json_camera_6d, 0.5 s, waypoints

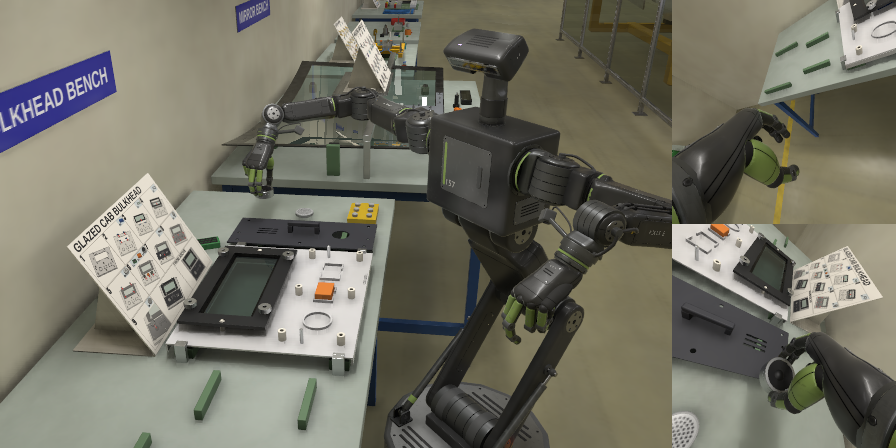R -221 -109 1899, 1 90 44, -39 41 -83, 51, tips 15 13 124, 24 79 125, 6 79 125, -10 42 56, -22 42 51. L 339 187 1098, 1 90 43, 92 -18 35, 44, tips 15 -17 124, 23 -76 126, 6 -76 125, -10 -40 66, -22 -39 59. Base. Camera 846, -1 -90 -43
{"right": {"position": [-0.221, -0.109, 1.899], "rotation": [0.921, 0.165, -0.354, -0.390, 0.405, -0.827], "gripper": 0.051, "thumb": [0.015, 0.013, 0.124], "index": [0.024, 0.079, 0.125], "middle": [0.006, 0.079, 0.125], "ring": [-0.010, 0.042, 0.056], "little": [-0.022, 0.042, 0.051]}, "left": {"position": [0.339, 0.187, 1.098], "rotation": [-0.392, -0.393, 0.832, 0.920, -0.177, 0.350], "gripper": 0.044, "thumb": [0.015, -0.017, 0.124], "index": [0.023, -0.076, 0.126], "middle": [0.006, -0.076, 0.125], "ring": [-0.010, -0.040, 0.066], "little": [-0.022, -0.039, 0.059]}, "base": [0.000, 0.000, 0.000]}

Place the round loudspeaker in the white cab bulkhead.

{"right": {"position": [-0.164, -0.027, 1.726], "rotation": [0.921, 0.161, -0.356, -0.390, 0.401, -0.829], "gripper": 0.036, "thumb": [0.016, 0.035, 0.121], "index": [0.022, 0.067, 0.124], "middle": [0.006, 0.070, 0.123], "ring": [-0.010, 0.042, 0.056], "little": [-0.022, 0.042, 0.051]}, "left": {"position": [0.338, 0.188, 1.098], "rotation": [-0.392, -0.394, 0.831, 0.920, -0.177, 0.350], "gripper": 0.044, "thumb": [0.015, -0.017, 0.124], "index": [0.023, -0.076, 0.126], "middle": [0.006, -0.076, 0.126], "ring": [-0.010, -0.040, 0.065], "little": [-0.021, -0.039, 0.060]}, "base": [0.000, 0.000, 0.000]}
